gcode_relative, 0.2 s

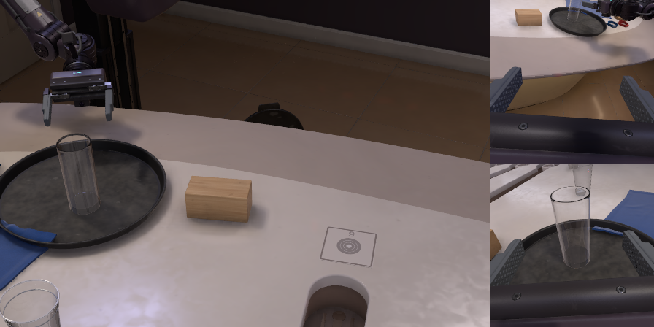R 307 -619 1091, 55 -81 -21, -83 -56 0, 110. L 533 57 1212, -19 -94 -28, -98 17 10, 110. Camera 1173 -1558 1830, -38 73 -57, 89 45 -2

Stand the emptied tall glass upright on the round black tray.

M2
